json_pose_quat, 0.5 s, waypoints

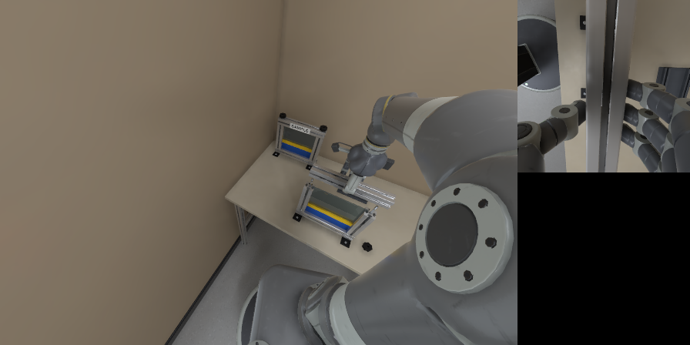R 444 -74 332, 6 -3 -100, 93 -35 7, 33, tips 0 -28 175, 30 27 178, 0 27 177, -30 28 178. Base. Camera 16 172 821, 64 12 -76, 19 -98 0
{"arm": {"position": [0.444, -0.074, 0.332], "rotation": [0.030, 0.821, 0.569, 0.018], "gripper": 0.033, "thumb": [0.000, -0.028, 0.175], "index": [0.030, 0.027, 0.178], "middle": [0.000, 0.027, 0.177], "ring": [-0.030, 0.028, 0.178]}, "base": [0.000, 0.000, 0.000]}

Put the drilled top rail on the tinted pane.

{"arm": {"position": [0.442, -0.070, 0.323], "rotation": [0.026, 0.821, 0.569, 0.016], "gripper": 0.018, "thumb": [0.000, -0.001, 0.164], "index": [0.030, 0.011, 0.173], "middle": [0.000, 0.012, 0.173], "ring": [-0.030, 0.012, 0.173]}, "base": [0.000, 0.000, -0.001]}
